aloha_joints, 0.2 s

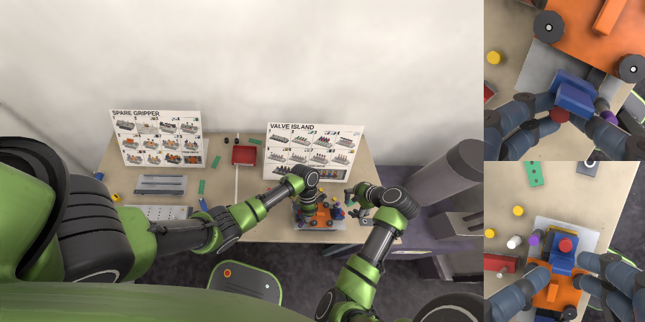R joints 21 -3 107 32 -81 126, 477 -312 175, 0 0 -100, -82 -57 0, 24, tips 0 -21 145, 12 19 146, -12 20 146. L joints -39 20 66 37 -95 74, 425 -140 101, 5 -1 -100, -82 -57 -3, 7, tips 0 12 145, 12 -14 145, -12 -10 146. Torso joints 844. Base. Head 16 59. Camera 98 18 974, 49 14 -86, 28 -96 0
[-0.680, 0.351, 1.155, 0.652, -1.662, 1.286, 0.05, 0.000, 0.012, 0.145, 0.012, -0.014, 0.145, -0.012, -0.010, 0.146, 0.369, -0.045, 1.872, 0.565, -1.417, 2.194, 0.19, 0.000, -0.021, 0.145, 0.012, 0.019, 0.146, -0.012, 0.020, 0.146, 0.844, 0.000, 0.000, 0.000, 0.281, 1.029]

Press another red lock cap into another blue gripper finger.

[-0.687, 0.372, 1.109, 0.632, -1.654, 1.293, 0.00, 0.000, -0.006, 0.136, 0.012, 0.003, 0.138, -0.012, 0.002, 0.141, 0.368, -0.045, 1.872, 0.565, -1.417, 2.195, 0.19, 0.000, -0.021, 0.145, 0.012, 0.019, 0.146, -0.012, 0.020, 0.146, 0.844, 0.000, 0.000, 0.000, 0.280, 1.029]
